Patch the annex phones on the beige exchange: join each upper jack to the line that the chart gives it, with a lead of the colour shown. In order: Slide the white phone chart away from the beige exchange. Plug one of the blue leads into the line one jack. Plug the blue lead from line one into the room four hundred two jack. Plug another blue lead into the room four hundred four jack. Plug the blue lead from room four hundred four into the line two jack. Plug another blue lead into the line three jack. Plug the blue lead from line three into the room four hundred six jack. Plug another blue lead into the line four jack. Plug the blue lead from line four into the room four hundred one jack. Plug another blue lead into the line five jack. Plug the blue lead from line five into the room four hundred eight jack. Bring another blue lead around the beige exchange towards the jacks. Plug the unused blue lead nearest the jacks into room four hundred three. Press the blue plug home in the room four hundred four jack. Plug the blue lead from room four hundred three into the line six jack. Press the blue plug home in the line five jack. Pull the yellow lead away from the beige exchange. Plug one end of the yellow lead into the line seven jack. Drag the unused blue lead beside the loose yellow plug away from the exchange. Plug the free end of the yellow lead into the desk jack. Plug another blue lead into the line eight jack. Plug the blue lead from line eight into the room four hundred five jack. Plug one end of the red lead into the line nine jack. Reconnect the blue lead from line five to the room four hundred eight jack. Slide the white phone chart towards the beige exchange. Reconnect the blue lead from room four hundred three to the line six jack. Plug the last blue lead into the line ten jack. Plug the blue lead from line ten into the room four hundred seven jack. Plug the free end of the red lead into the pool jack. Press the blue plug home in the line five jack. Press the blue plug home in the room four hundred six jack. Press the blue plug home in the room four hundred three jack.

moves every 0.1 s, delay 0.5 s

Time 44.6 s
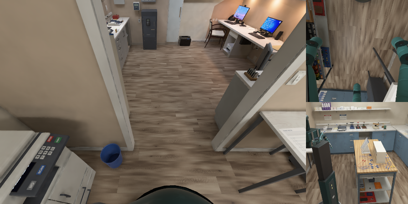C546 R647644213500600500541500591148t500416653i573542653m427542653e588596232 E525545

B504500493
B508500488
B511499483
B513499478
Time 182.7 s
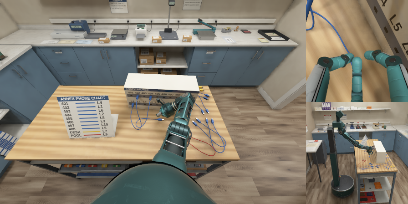C551 R515683369464590524582519554019t500484653i523513653m510494634e527620304 E500550

hold
hold
hold
R500504500500499500500
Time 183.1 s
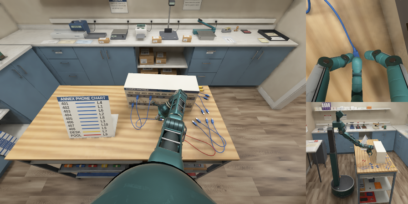C551 R515687366482598511580508559019t500484653i523513653m510494634e521618308 E500550

R500508500500498500500
R499509500500498500500
R500508501
R500506500
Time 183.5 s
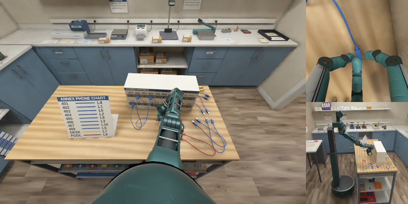C551 R515688365489599507579505561019t500484653i523513653m510494634e520617309 E500550

R500504500
hold
hold
hold
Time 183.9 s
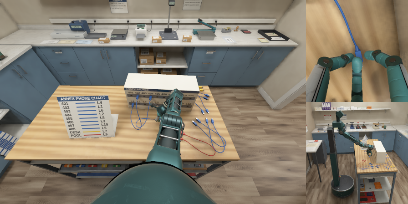C551 R515691365488599507578505562019t500484653i523513653m510494634e520614311 E500550

Rt500508500i490494500
hold
Ri489494499
Rt500504499i488493497
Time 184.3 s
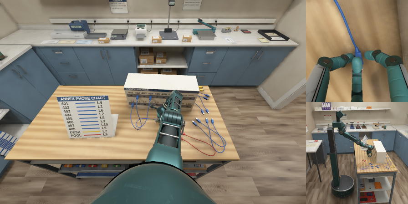C551 R515693365488599507578505563019t500484653i523513653m510494634e520612312 E500550

Rt500505498i487492496
Rt500507497i487492496
Rt500510495i487493495
Rt500512494
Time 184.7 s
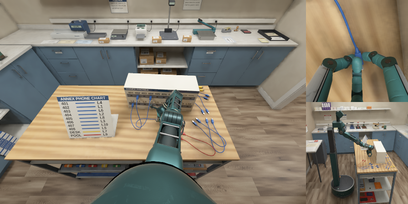C551 R515692365488599507578505563011t500490653i517510654m510494634e520612312 E500550

Rt500514492
hold
hold
hold
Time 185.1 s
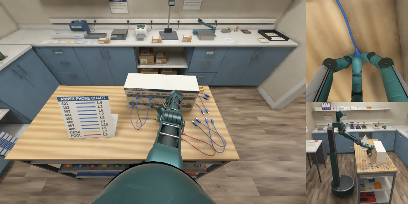C551 R515692365488599507578505563010t500489654i515509655m510494634e520612312 E500550

hold
R502500500501497499500
R503499501502494498500
R503498502503491497500
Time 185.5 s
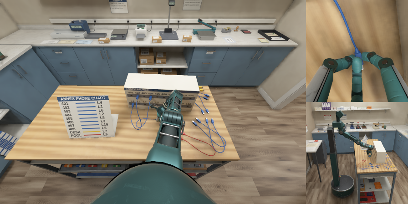C551 R515692365488599507578505563009t500491653i516509656m510494634e520612312 E500550

R502498504504488496500
R501498503505486496500
R501498504505485495500
R501499503504485495500
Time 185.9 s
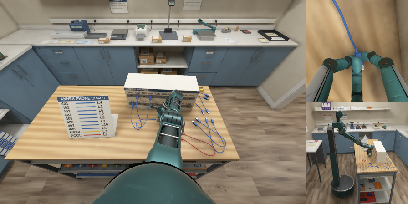C551 R516692365489599508576503565009t500491652i516509656m510494634e520612312 E500550

R500499503504485496500
R499500503503485496500
R499500502503485496500
R499499503503485496500
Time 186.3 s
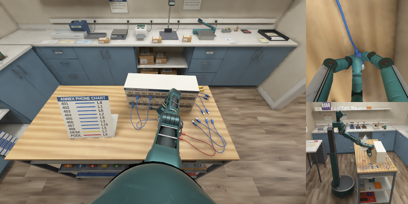C551 R517691366492599512564495577009t500492652i516509656m510494634e518614311 E500550

R498500501502485496500
R498499502502485496500
R498499502502485496500
R498500502502485496500
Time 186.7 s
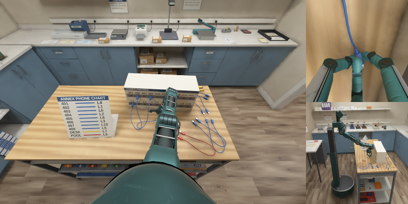C551 R517691368495599516545488588009t500492652i516509656m510494634e516615311 E500550

R497500501501485496500
R497500501501485496500
R497499501500485496500
R496500500500485496500
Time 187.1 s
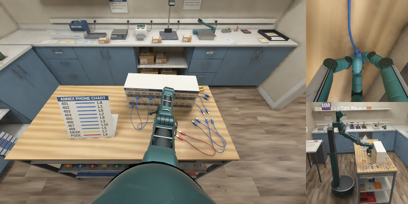C551 R516691369497598519524483595009t500492652i516509656m510494634e513616311 E500550

R496500500500485496500
R496500499499485495500
R495499500499485495500
R495500500498485496500
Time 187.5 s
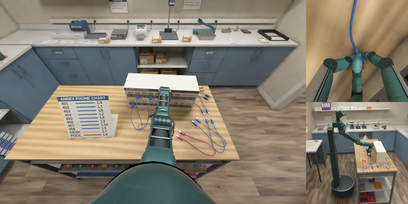C551 R515691369497598520502480598009t500492652i516509656m510494634e510617311 E500550

R494501499498486496500
R495501499499489497500
R496503499499493498500
R498502500
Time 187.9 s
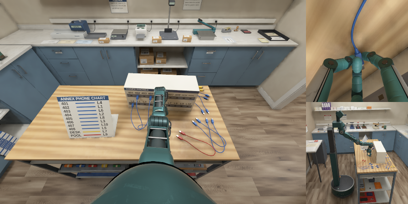C551 R513691369499598519479481596009t500492652i516509656m510494634e507618311 E500550

hold
Rt500500501
hold
Rt500491500i506504500
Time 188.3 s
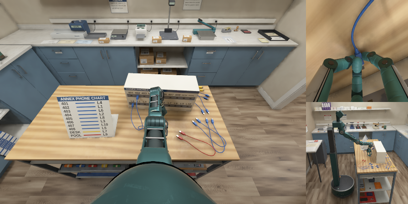C551 R512691369501599517462485591009t500492652i516509656m510494634e504618310 E500550

Rt500490497i512507501
Rt500489497
R500500500t500496498i507504500
Rt500503500i500500498
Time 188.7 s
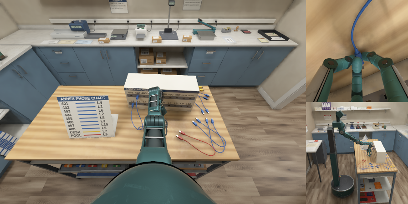C551 R511691369501599517460485590010t500490653i515509656m510494634e503617311 E500550

Rt500506502i498499498
Ri498499498
hold
Rt500501500
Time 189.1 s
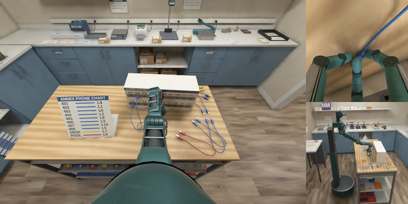C551 R511692369501599516460485591025t500478651i525514656m510494634e503617311 E500550

Ri500500499
hold
hold
hold
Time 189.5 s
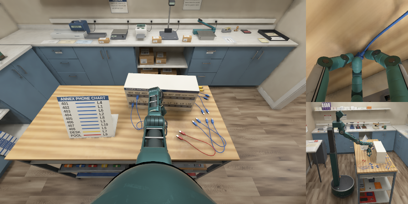C551 R511692369501599517460485591020t500483653i523514654m510494634e503618311 E500550

hold
hold
R500500500503500499500
R500500500506500497500
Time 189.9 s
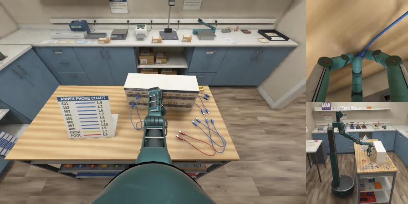C551 R511692369501599517460485591019t500484653i523513653m510494634e503618311 E500550

R500500499510500495500
R499499499513500494500
R499499497514500494500
R499498497514500494500
R499498497515500494500
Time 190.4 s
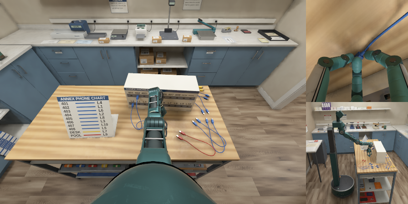C551 R511692369502598519460483590019t500484653i523513653m510494634e503619310 E500550

R498497497515500494500
R498497495514500493500
R498496495514500493500
R498496495515500493500
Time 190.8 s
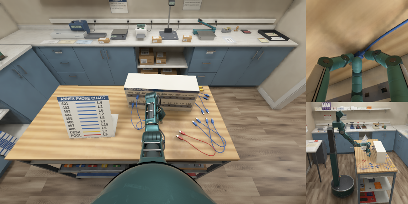C551 R511691369509593536458471586020t500484653i523513653m510494634e501631299 E500550

R498496495514500494500
R498497496511500496500
R499498497507500497500
R500499499
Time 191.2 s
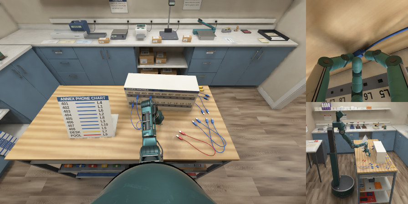C551 R511689368517582554455457579020t500484653i523513653m510494634e499640286 E500550

hold
hold
R500500500500500500500
hold
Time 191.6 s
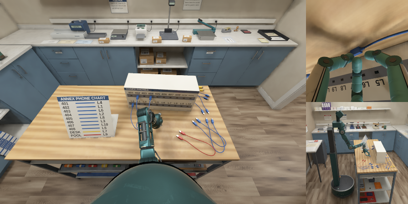C551 R510687367523570568452447570020t500484653i523513653m510494634e498646276 E500550

R500500501498500501500
R501500503494501503500
R501499508491504505500
R501499511489507505500
R501499511489510505500
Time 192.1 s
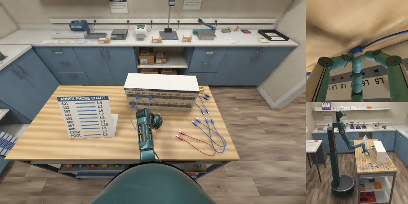C551 R510687366523568569451447569020t500484653i523513653m510494634e498646274 E500550

R501500510490512505500
R501500508492513505500
R500499507494513505500
R500499506495514505500
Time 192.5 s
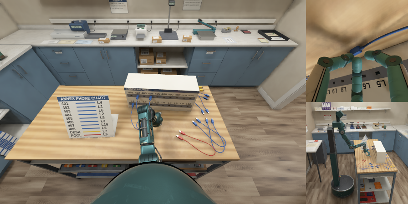C551 R510687368522575562456451575020t500484653i523513653m510494634e498644279 E500550

R500499505495515504500
R501500503495515504500
R501500502496515504500
R501500501497515504500
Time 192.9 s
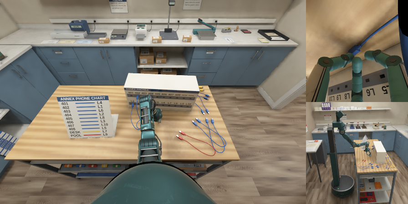C551 R511688371526584547473460587020t500484653i523513653m510494634e497636293 E500550

R500500500498515504500
R500500499498515503500
R500500498498515503500
R499500497499516503500
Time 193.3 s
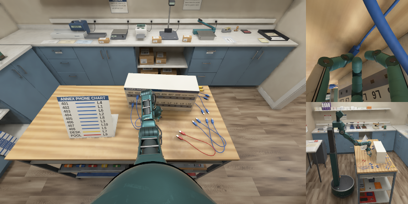C551 R511688373530589535495465593020t500484653i523513653m510494634e497627302 E500550

R499500495499516503500
R499500494499515502500
R499500493499515501500
R499500494500512501500
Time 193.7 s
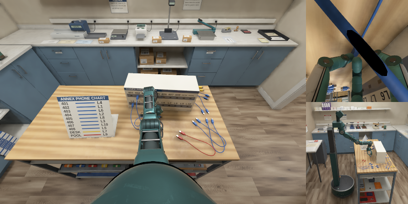C551 R511688373533591525517468593020t500484653i523513653m510494634e498620309 E500550

R499500495500507501500
R500500497500503500500
R500500499
R500500500
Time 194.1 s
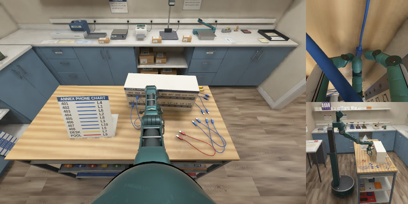C551 R511688370535592516538470588020t500484653i523513653m510494634e500617311 E500550

hold
hold
R501501504
R503503507500501500500
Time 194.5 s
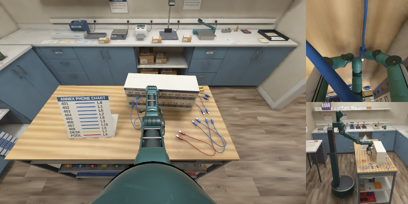C551 R511688368536593513547470583020t500484653i523513653m510494634e500618311 E500550

R504506507500502500500
R503509505
R501508502e501473515
R500504500e501476512
hold
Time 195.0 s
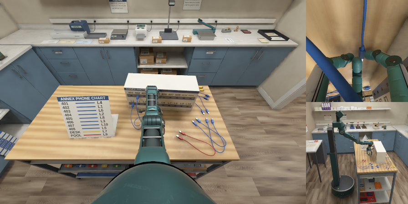C551 R511688369536592513546470583020t500484653i523513653m510494634e500617311 E500550

hold
R500501500
hold
hold
